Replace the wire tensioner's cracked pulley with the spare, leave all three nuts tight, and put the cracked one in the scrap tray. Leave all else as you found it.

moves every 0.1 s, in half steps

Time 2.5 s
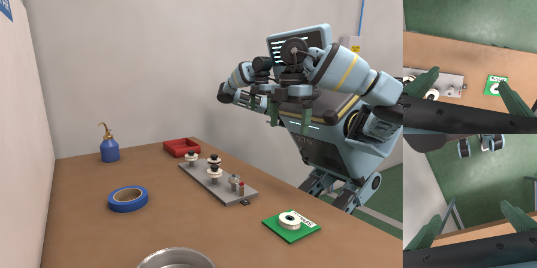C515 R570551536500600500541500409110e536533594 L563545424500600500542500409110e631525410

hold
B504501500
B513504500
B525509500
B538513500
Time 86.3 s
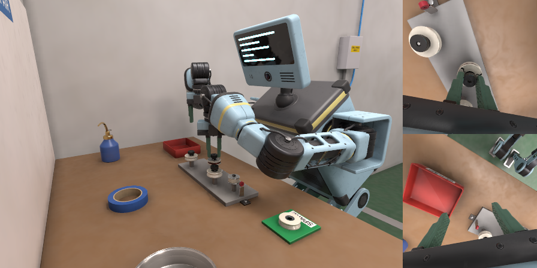C515 R499556508500600500594500465080e495537576 L510576455500600499600500496023e550555398

L500500500500492500500
hold
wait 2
L500498500
Le502490496
L500500500e500500500
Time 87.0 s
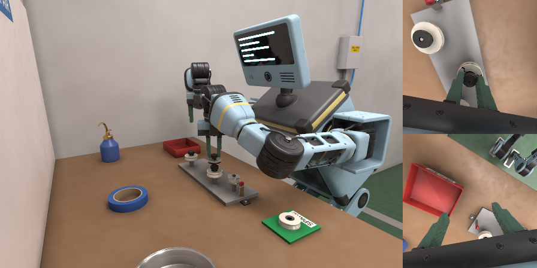C515 R499556508500600500594500465080e495537576 L510576455500600499600500500023e550554398

hold
hold
hold
hold
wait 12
L500500500500500500514
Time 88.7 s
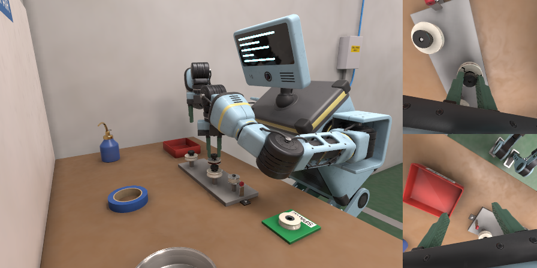C515 R499556508500600500594500465080e495537576 L510576455500600499600500500023e550555398

hold
hold
hold
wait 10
L500500500500506500500
L500500500500528500500
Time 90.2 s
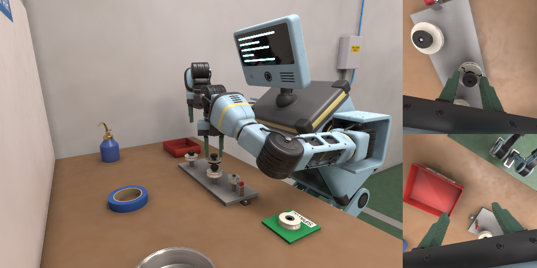C515 R499556508500600500594500465080e495537576 L510576455500600499600500498037e550555398

L500500500500550500500
L500500500500560500500
L500500500500560500500
L499500498500560500500
L499500498500560500500
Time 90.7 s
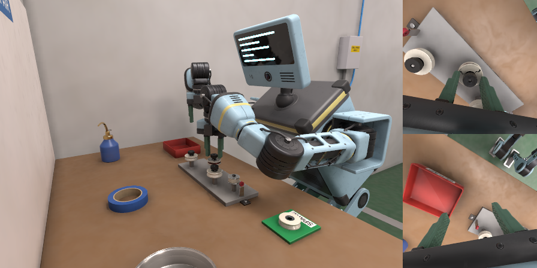C515 R499556508500600500594500465080e495537576 L510576455499600499585500447037e550555398

L500500500500560500500
L500500500500562500500
L500500500500560500500
L500500500500560500500
L502500499500560500500
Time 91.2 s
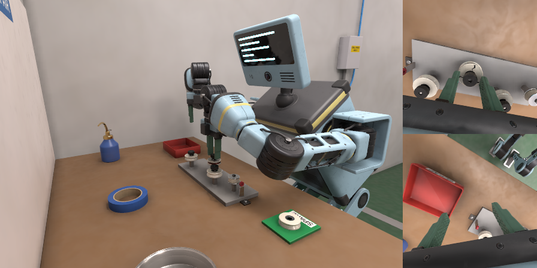C515 R499556508500600500594500465080e495537576 L510576455499600500542500409037e550556398

L502500499498560501500
L500500500497560499500
L498500501499560498500
L498500501500560500500
L500500500500562500500
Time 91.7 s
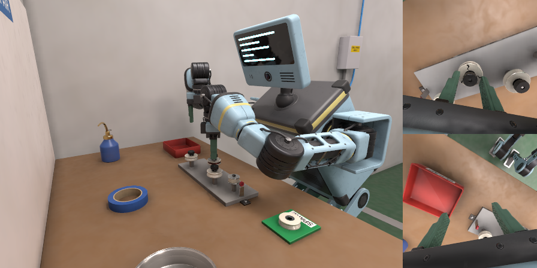C515 R499556508500600500594500465080e495537576 L510576455499600500485499401037e550555398

L500500500500560500500
L500500500500560500500
L500500500500560500500
L500500500500560500500
L500500500500560500500
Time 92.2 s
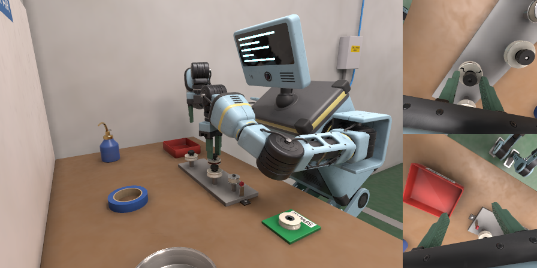C515 R499556508500600500594500465080e495537576 L510576455499600500433499426037e550556398

L500500500500560500500
L502500499500560500500
L500500500500560500500
L500500500500560500500
L500502500498560501500
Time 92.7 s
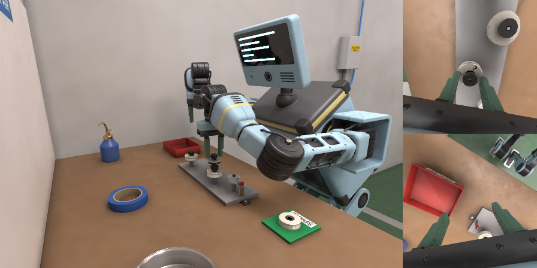C515 R499556508500600500594500465080e495537576 L510576455499600501403499474037e550556398

L500502500498556501500
L500500500500532500500
hold
hold
L500500500500500500500
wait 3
L498500501500500500496
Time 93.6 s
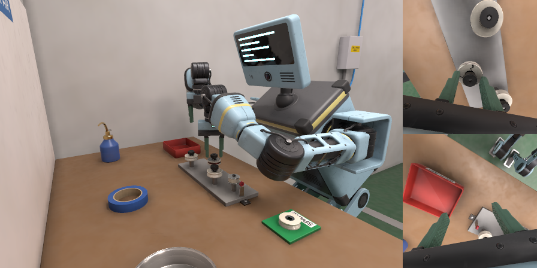C515 R499556508500600500594500465080e495537576 L510576455499600501400499500037e550556398

hold
L500500500500500500496
hold
L500500500500500500496
hold
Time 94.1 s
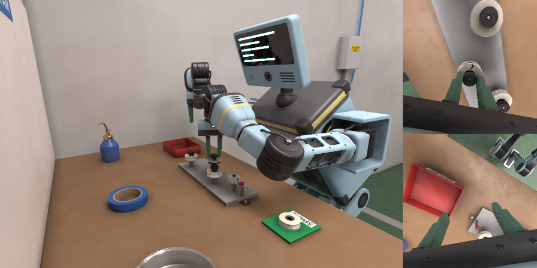C515 R499556508500600500594500465080e495537576 L510576455499600501400499500026e550556398

L500500500500500500496
hold
L499500498500500500496
hold
L499500498500500500496
L500500500500500500505
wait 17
L500500500500492500500
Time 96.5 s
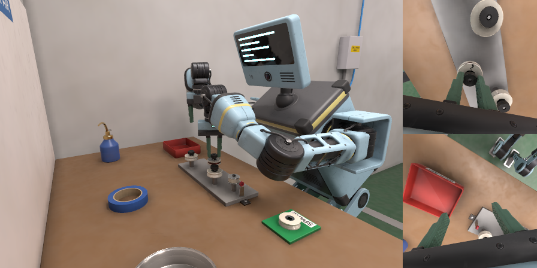C515 R499556508500600500594500465080e495537576 L510576455499600501400499500023e550556398

L500500500500464500500
L499500498500436500500
L499500498500422500500
L500500500500420500500
L500500500500422500500
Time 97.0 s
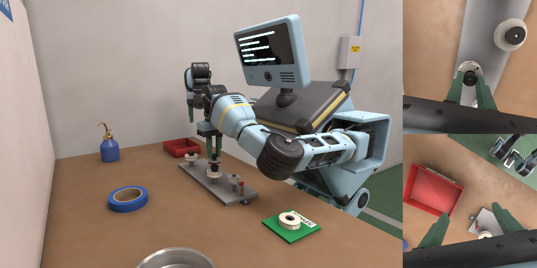C515 R500556508500600500594500465080e495537576 L510576455499600500412499453023e550556398

L500500500500422500500
L500500500500422500500
L500500500500422500500
L500500500500422500500
L500500500500422500500
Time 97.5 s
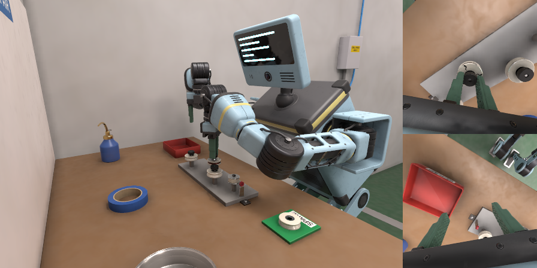C515 R499556508500600500594500465080e495537576 L510576455499600499474499403023e550555398

L500500500500422500500
L500500500501422502500
L500500500501422502500
L500500500502422499500
L500500500502422499500
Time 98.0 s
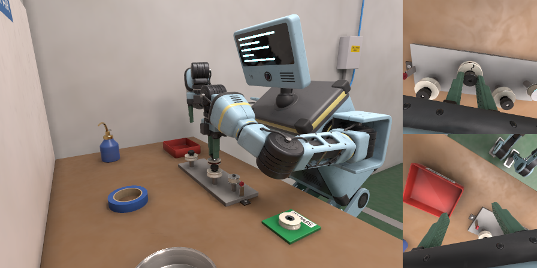C515 R499556508500600500594500465080e495537576 L510576455500600499547499412023e550555398

L500500500501422502500
L500500500501422502500
L500500500500422500500
L500500500500422500500
L500500500501422502500
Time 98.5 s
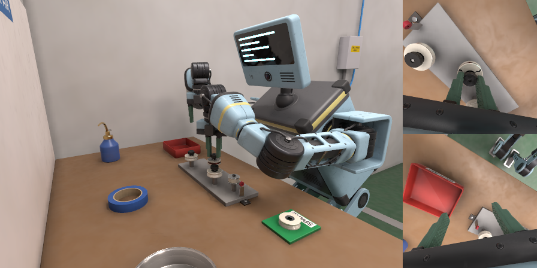C515 R500556508500600500594500465080e495537576 L510576454500600499594500467023e550555398

L500500500501430502500
L500500500500458500500
hold
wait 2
L500500500500500500500
hold
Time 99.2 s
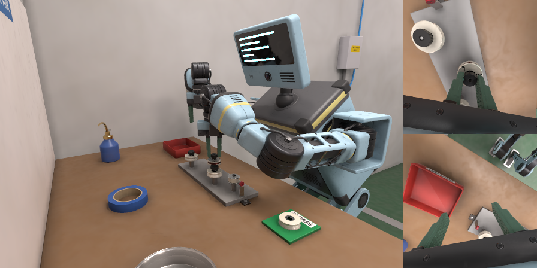C515 R499556508500600500594500465080e495537576 L510576454500600499600500500023e550555398

L500498500e502490496
hold
L500500500
hold
hold
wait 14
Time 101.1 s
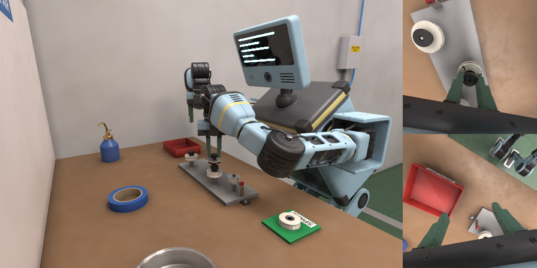C515 R499556508500600500594500465080e495537576 L510576454500600499600500500023e550554398

L500500500500500500514
hold
hold
hold
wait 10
L500500500500512500500
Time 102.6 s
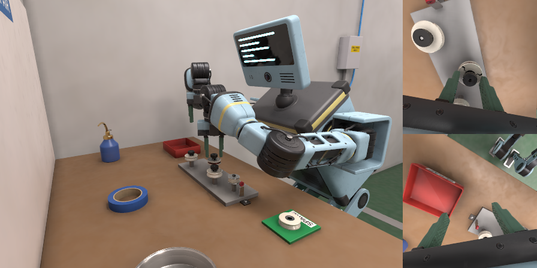C515 R499556508500600500594500465080e495537576 L510576454500600499600500500037e550554398

L500500500500536500500
L500500500500554500500
L500500500500560500500
L500500500500560500500
L500500500500560500500
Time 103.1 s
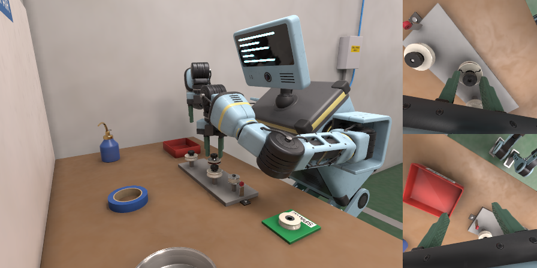C515 R499556508500600500594500465080e495537576 L510576454500600499589500455037e550555398

L500500500500562500500
L500500500500562500500
L501500502500560500500
L501500502498560501500
L498500501498560501500
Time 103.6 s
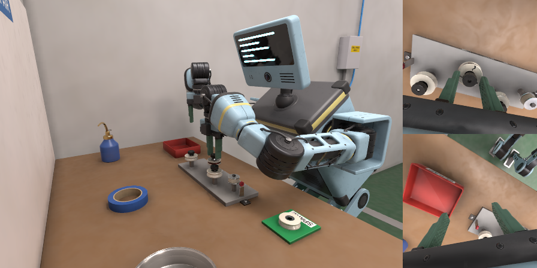C515 R499556508500600500594500465080e495537576 L510576455499600499554500416037e550555398

L497500499499560498500
L500500500499560498500
L500500500500560500500
L500500500500560500500
L500500500500560500500
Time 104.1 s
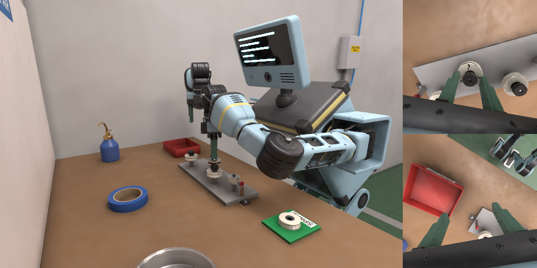C515 R499556508500600500594500465080e495537576 L510576455499600499499499400037e550555398

L500500500500560500500
L502500499500560500500
L502500499500562500500
L500500500500560500500
L498500501500560500500
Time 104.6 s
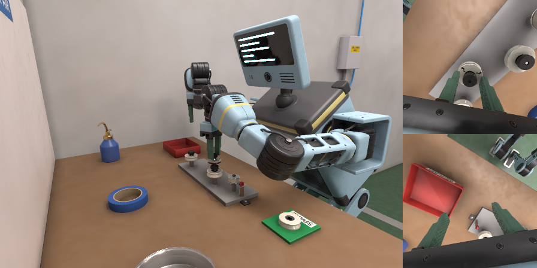C515 R499556508500600500594500465080e495537576 L510576455499600500440499420037e550556398

L498500501500562500500
L500500500500562500500
L500500500500560500500
L500500500498560501500
L500500500498560501500
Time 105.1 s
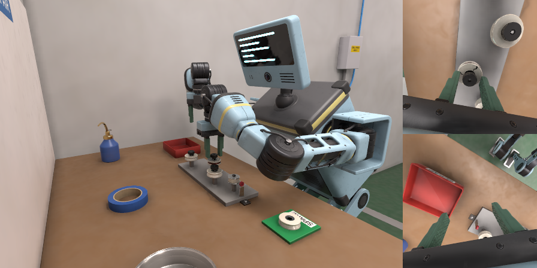C515 R499556508500600500594500465080e495537576 L510576455499600501406499466037e550556398

L500500500499560498500
L500500500499548498500
L500500500500526500500
hold
hold
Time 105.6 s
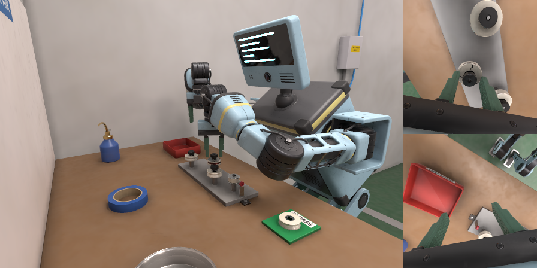C515 R499556508500600500594500465080e495537576 L510576455499600501400499500037e550556398

hold
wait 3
L502500499500500500496
hold
L500500500500500500496
hold
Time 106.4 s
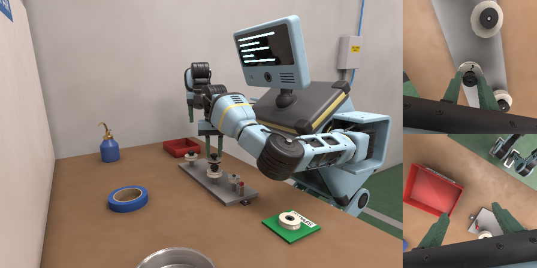C515 R499556508500600500594500465080e495537576 L510576455499600501400499500029e550556398

L500500500500500500496
L500500500
L500500500500500500496
hold
L500500500500500500496
hold
L500500500500500500496
L500500500500500500505
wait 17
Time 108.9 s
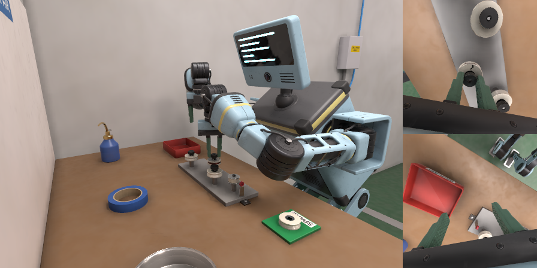C515 R499556508500600500594500465080e495537576 L510576455499600501400499500023e550556398

L500500500500484500500
L500500500500454500500
L500500500500430500500
L500500500500422500500
L500500500500422500500
